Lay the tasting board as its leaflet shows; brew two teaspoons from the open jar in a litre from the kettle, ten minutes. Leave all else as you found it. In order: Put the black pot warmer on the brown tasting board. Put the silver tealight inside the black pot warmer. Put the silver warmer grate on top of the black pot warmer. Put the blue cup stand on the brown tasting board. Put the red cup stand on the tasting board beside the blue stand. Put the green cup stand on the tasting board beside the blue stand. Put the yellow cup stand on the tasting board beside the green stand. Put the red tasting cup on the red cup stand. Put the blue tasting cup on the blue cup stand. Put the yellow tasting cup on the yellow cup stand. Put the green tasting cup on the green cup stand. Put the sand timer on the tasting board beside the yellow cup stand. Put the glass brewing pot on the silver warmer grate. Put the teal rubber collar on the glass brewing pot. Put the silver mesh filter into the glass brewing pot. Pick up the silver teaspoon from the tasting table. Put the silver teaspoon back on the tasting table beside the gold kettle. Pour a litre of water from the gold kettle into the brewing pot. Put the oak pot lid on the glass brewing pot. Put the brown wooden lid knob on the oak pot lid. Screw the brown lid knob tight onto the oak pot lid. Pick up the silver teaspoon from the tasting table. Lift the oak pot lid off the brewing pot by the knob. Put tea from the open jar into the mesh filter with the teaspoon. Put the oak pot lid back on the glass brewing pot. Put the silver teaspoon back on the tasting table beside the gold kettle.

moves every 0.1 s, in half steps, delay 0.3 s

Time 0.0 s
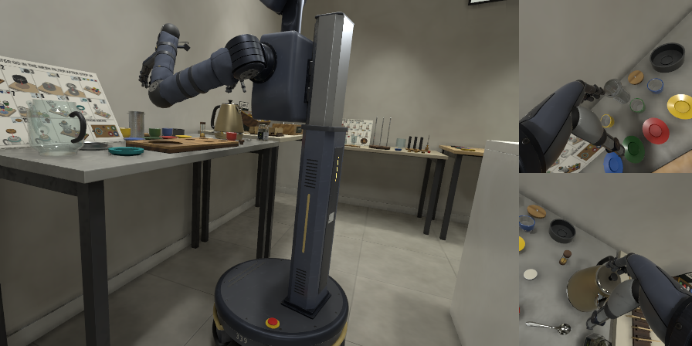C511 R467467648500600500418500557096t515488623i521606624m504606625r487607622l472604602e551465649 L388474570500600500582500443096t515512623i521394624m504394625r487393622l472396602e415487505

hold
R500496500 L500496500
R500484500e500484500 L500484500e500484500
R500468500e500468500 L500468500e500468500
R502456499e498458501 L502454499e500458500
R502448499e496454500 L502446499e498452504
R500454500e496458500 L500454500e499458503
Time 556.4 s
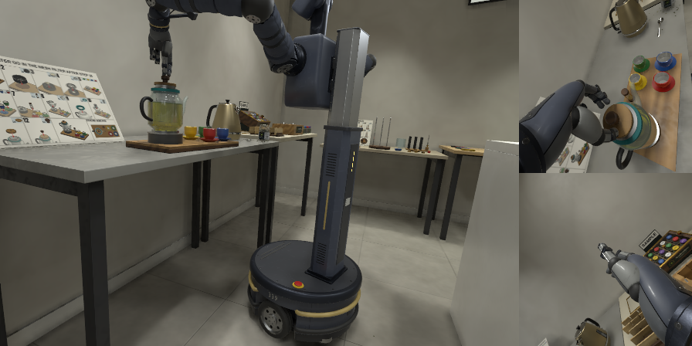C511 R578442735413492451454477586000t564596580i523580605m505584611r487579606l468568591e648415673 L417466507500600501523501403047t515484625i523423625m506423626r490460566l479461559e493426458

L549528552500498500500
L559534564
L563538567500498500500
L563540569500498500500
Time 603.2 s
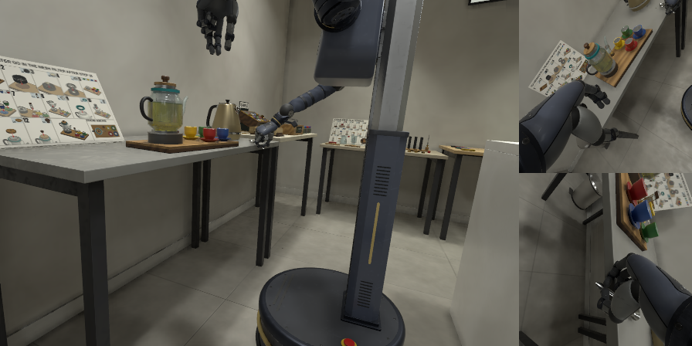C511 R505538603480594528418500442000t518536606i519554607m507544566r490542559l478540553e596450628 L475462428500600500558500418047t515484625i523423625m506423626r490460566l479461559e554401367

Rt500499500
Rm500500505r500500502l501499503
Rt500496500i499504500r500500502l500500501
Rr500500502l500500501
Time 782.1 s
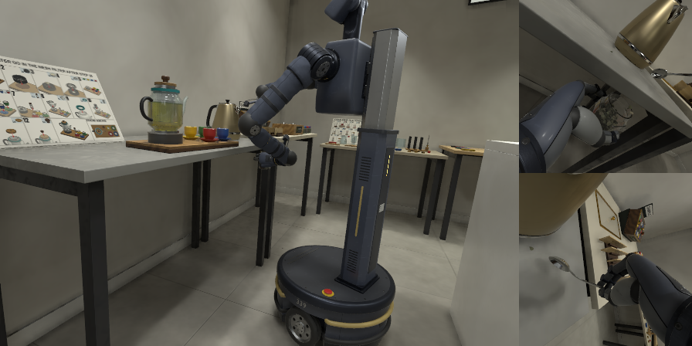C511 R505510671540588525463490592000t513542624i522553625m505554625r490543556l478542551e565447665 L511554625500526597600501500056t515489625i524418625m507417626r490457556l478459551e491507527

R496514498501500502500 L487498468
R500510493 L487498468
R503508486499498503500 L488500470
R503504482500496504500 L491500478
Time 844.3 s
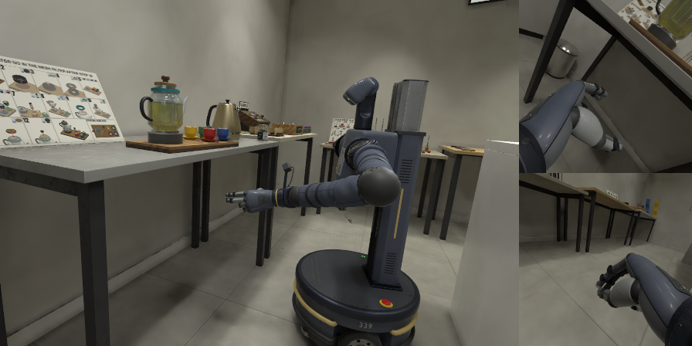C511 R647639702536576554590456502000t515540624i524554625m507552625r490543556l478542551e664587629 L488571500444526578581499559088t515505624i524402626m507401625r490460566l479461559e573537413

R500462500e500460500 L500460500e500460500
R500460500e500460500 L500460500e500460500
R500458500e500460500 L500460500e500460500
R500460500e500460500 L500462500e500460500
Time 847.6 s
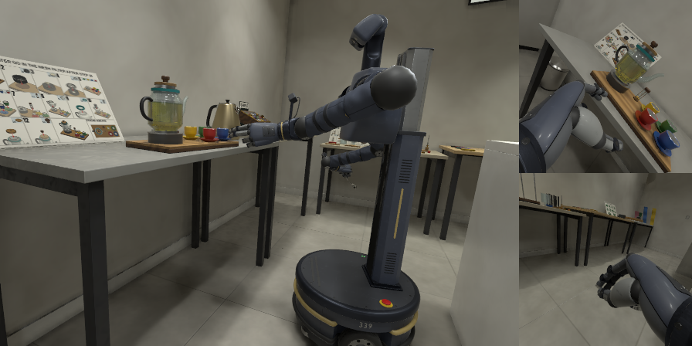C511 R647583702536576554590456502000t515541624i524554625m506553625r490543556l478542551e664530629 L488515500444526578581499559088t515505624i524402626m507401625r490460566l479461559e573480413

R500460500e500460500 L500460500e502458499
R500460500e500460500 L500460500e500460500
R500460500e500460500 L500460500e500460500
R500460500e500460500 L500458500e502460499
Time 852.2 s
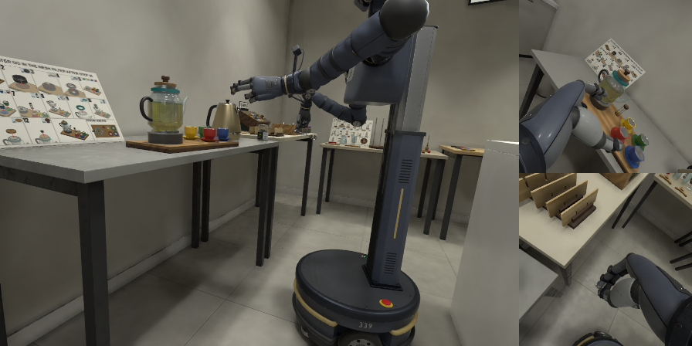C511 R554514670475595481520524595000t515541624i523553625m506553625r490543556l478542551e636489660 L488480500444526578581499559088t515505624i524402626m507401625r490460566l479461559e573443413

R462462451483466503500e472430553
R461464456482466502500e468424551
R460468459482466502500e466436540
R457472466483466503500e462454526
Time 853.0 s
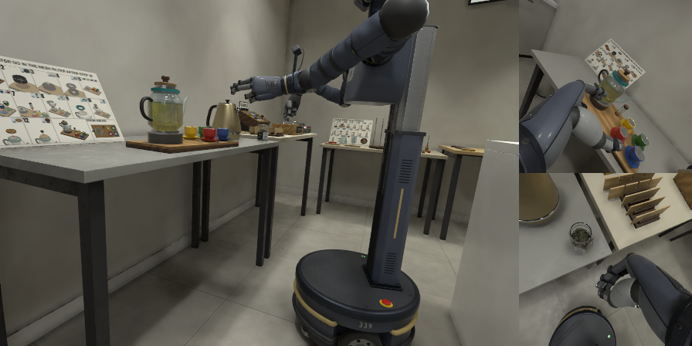C511 R537498648491586450470546584000t515541624i523553625m506553625r490543556l478542551e621463680 L488480500444526578581499559088t515505624i524402626m507401625r490460566l479461559e573443413

R426504473480468506500
R420512470483468503500
R415518466486466504500
R411526459489466505500
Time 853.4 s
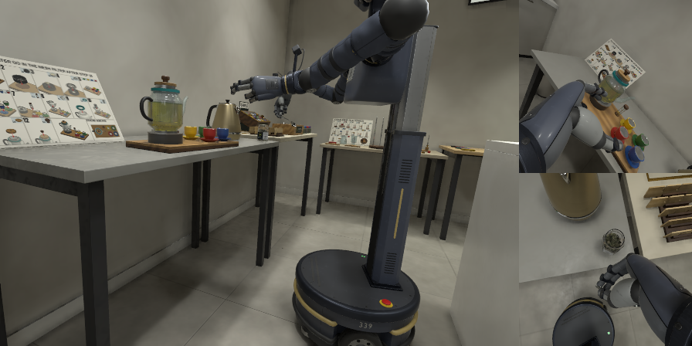C511 R526495642503579438452555568000t515541624i524553625m507553625r490543556l478542551e612464681 L488480500444526578581499559088t515505624i524402626m507401625r490460566l479461559e573443413

R410530458492466503500
R412534458498466501500
R417538462504468502500
R421538465510470501500
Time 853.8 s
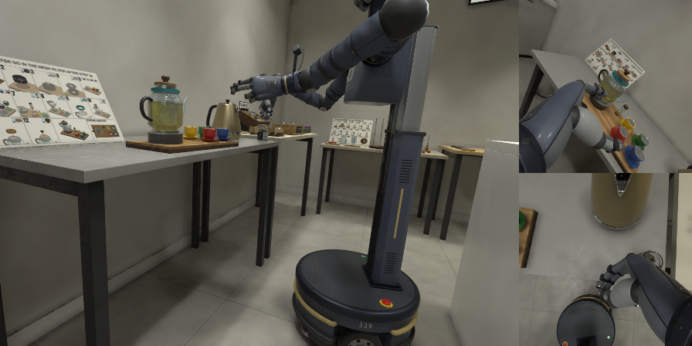C511 R506500633520571432434561544000t515541624i524553625m507553625r490543556l478542551e585477670 L488480500444526578581499559088t515505624i524402626m507401625r490460566l479461559e573443413

R425538467517470501500
R431536470517472501500
R442532475514476500500
R459524483512482500500
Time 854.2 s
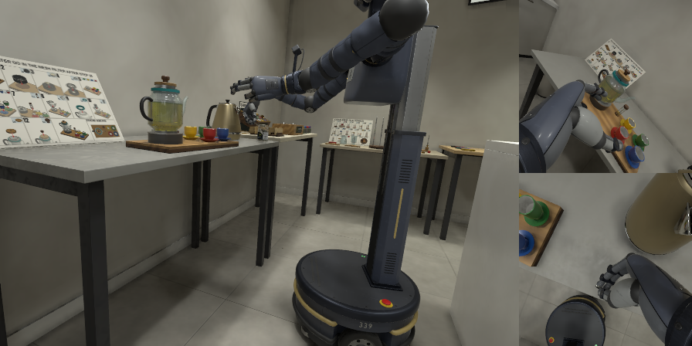C511 R489508625537573443425560528000t515541624i524553625m507553625r490543556l478542551e564477658 L488480500443526578581499559088t515505624i524402626m507401625r490460566l479461559e573443413

R477516491508490502500
R491508496t501511496i499497499m499493496
hold
hold
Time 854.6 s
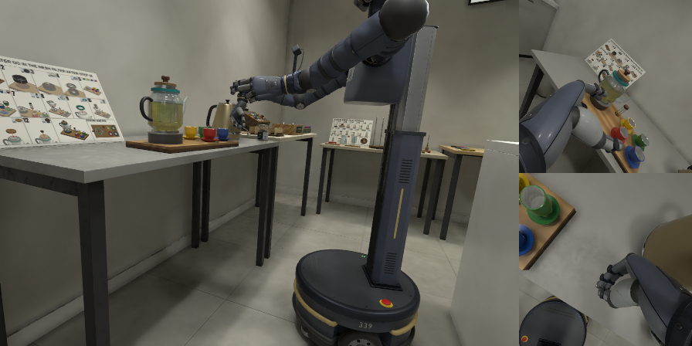C511 R478513621546577456421558520000t515541624i524553625m507553625r490543556l478542551e554474650 L488480500444526578581499559088t515505624i524402626m507401625r490460566l479461559e573443413

hold
R497506499505500497500
R497514499510498494500
R496524498520498490500
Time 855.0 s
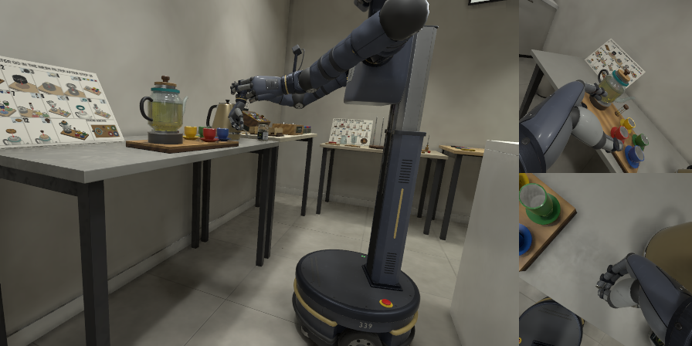C511 R477514620545579458420557520000t515541624i524553625m507553625r490543556l478542551e553474649 L488480500444526578581499559088t515505624i524402626m507401625r490460566l479461559e573443413

R496536498526498486500
R493540497532496483500
R494542499532496483500
R496532498524498490500
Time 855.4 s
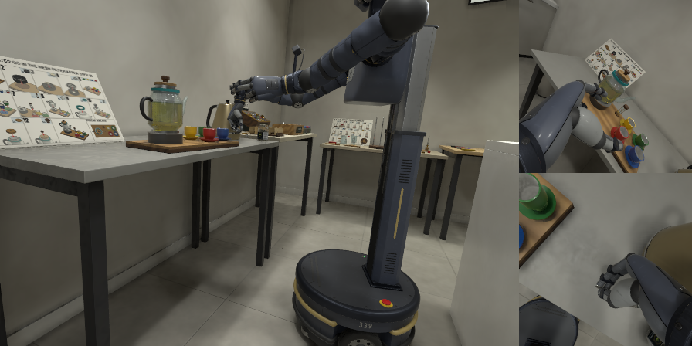C511 R477519621551580467424559526000t515541624i523553625m507553625r490543556l478542551e549472644 L488480500444526578581499559088t515505624i524402626m507401625r490460566l479461559e573443413

R499524498513498494500
R500516500
R501514502503500501500
R501510502t502511496
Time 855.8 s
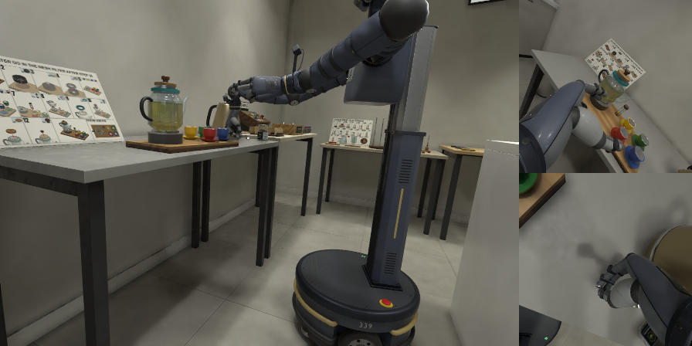C511 R476526621559579483429561535000t515541624i523553625m507553625r490543556l478542551e544471637 L488480500444526578581499559088t515505624i524402626m507401625r490460566l479461559e573443413

R500506500
hold
hold
hold
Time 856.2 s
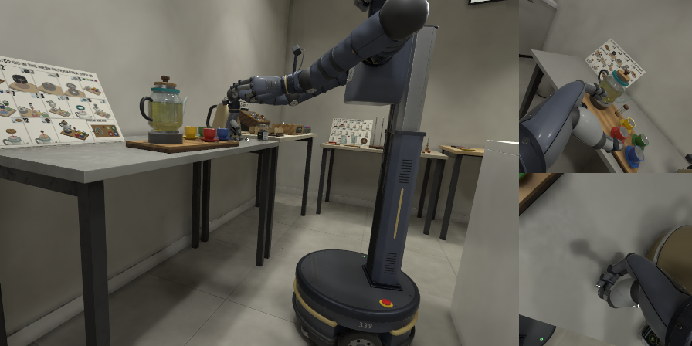C511 R476529621560579485429561536000t515541624i523553625m507553625r490543556l478542551e543471635 L488480500444526578581499559088t515505624i524402626m507401625r490460566l479461559e573443413

R502498499t501505498i500498499m499496498
Rt499500500i500499500m500499500
R503496498t500499500i500502500m500502500
R504496500i500501500m500501500
R504496500t500499500i500502500m500502500
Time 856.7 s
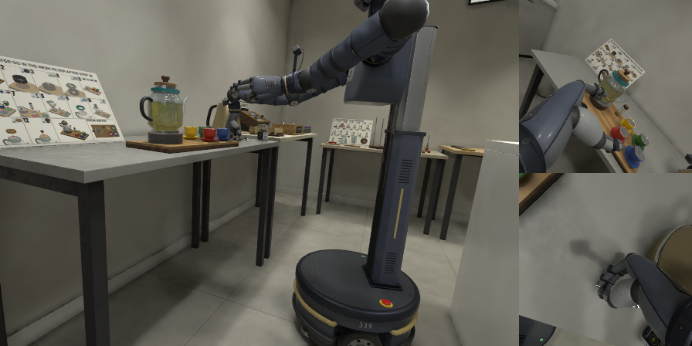C511 R476529621560579485429561536000t515540624i524553625m506553625r490543556l478542551e543471635 L488480500444526578581499559088t515505624i524402626m507401625r490460566l479461559e573443413

R502498499499500498500t500497500i500503500m500503500
Rt500493500i500507500m500508499r500498503l500500502
R494498499t500496500i500504500m500504499r500497503l501498505
R487498499t500495500i500505500m500505500r500499506l500499503
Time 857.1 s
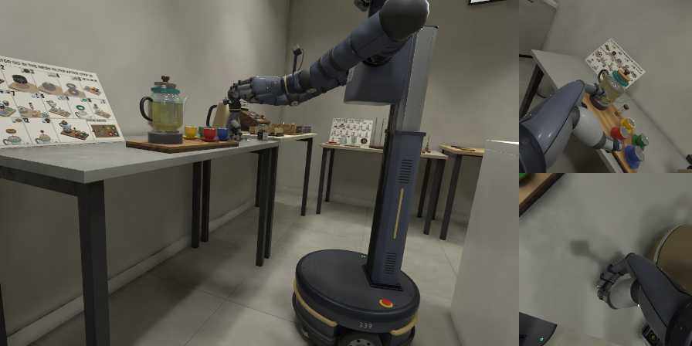C511 R477529621560579485429561536003t515538624i524556625m507556626r490543556l478542551e544472636 L488480500444526578581499559088t515505624i524402626m507401625r490460566l479461559e573443413

R485498498t500497500r500500504l501498505
R483498496r500500503
R483494496t500497500i500503500m500502500r500500502
R490472495r500500502l500500502
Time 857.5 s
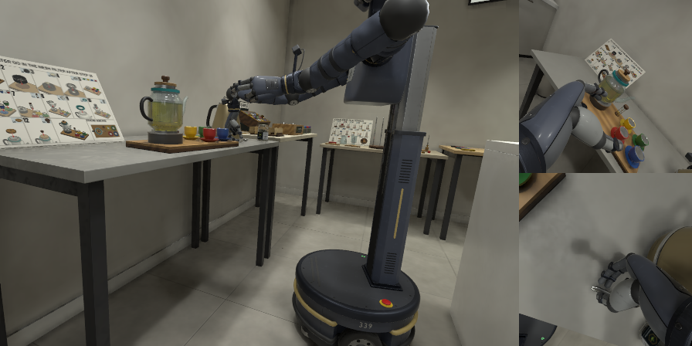C511 R475528620560578485430561536015t515532624i524562625m507563625r490541562l478540556e542470633 L488480500444526578581499559088t515505624i524402626m507401625r490460566l479461559e573443413

R496448493t500497500i500503500m500503500r500500502
R497438492r500500502
R501442490t500498500r500500502
R502458492
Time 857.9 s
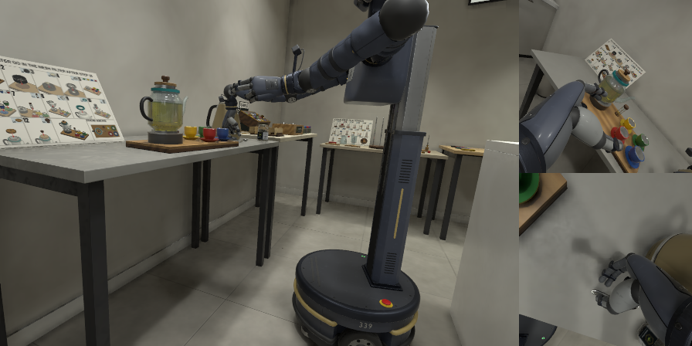C511 R472522619560578485430561536020t515529624i524565625m507565625r490540564l478539559e539467632 L488480500444526578581499559088t515505624i524402626m507401625r490460566l479461559e573443413

R501474497
R500488500
hold
hold
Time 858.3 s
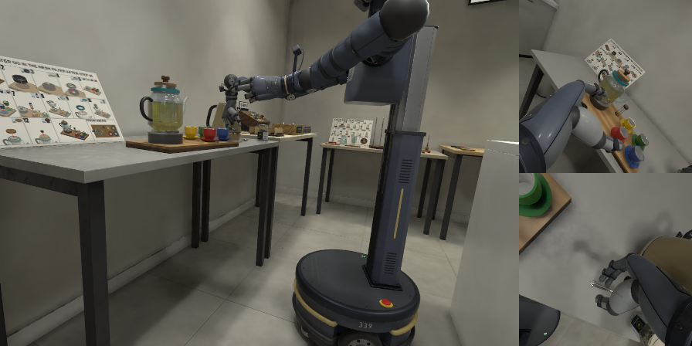C511 R472513617560579485429561536023t514528624i524566625m507566625r490540566l478540559e539464633 L488480500444526578581499559088t515505624i524402626m507401625r490460566l479461559e573443413

R511490498501502502500t501498500i500502500m500502500 Lt500503500i500497500m500497500
R525476494502504506500t501495500i500505500m500505500 Lt500508499i500493499m500492500
R544460491503506512500t500492500i500507500m500507500e535516556
R562446489505510516500t500496500i500504500m500504500e545508571
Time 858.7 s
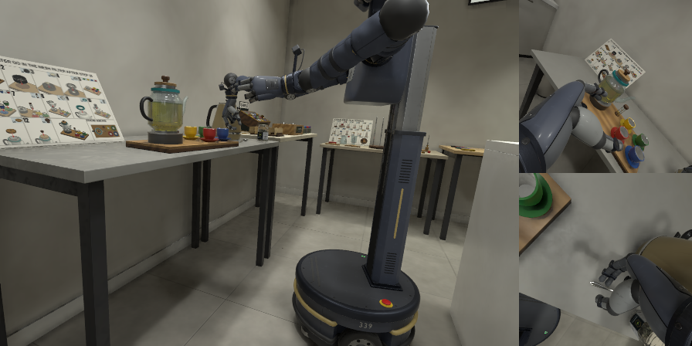C511 R472512617560578485430561536024t514527624i524566625m507566625r490540566l478540559e539464633 L488480500444526578581499559089t515505624i524401626m507401625r490460566l479461559e573443413

R580446488505512516500t500490500i500510500m500510500e551494581
R590458486505510516500t500496500i500504500m500504500e555480584
R596472484505510516500t500489500i500511500m499511500e556468581
R599482485503512517500t500497500i500503500m499503500e556462574
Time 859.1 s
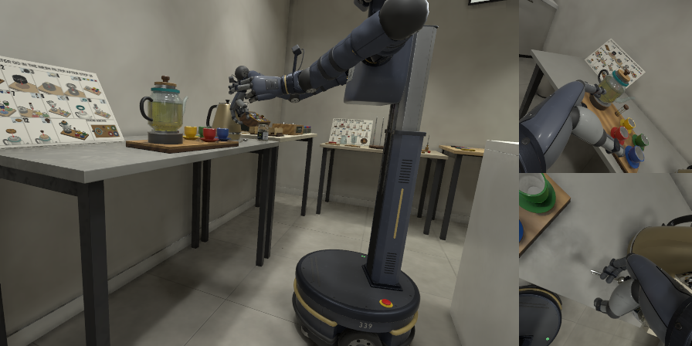C511 R485502615549586484426550544039t515520624i524574625m507574625r490540566l478540559e549466649 L488480500444526578581499558096t515513623i524395624m507394625r490460566l479461559e573443413

R602492485502512515500t500490500i500510500m500510500e555460565
R602498485504512514500t500497500i500502500m500502500e554476551
R602500485504510514500t500490500i500510500m500509500e550492537
R599500485505510516500t500497500i500502500m500502500e542484533
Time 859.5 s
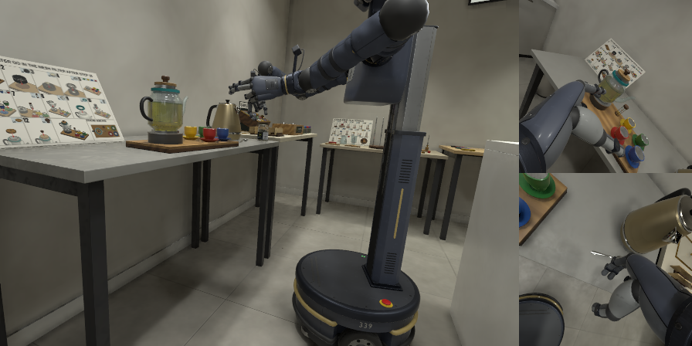C511 R506498612535592484423538552057t515511624i524583625m506583625r490540566l478540559e562459666 L488480500444526578581499558096t515513623i524395624m507394625r490460566l479461559e573443413

R596500487505510516500t500490500i500510500m500510500e533478526
R590498488504510514500t500497500i500502500m500503500e524478520
R567500491504508510500t500490500i500510500m500510500e512484511
R538500493t500488499i500512499m500513500e500484504
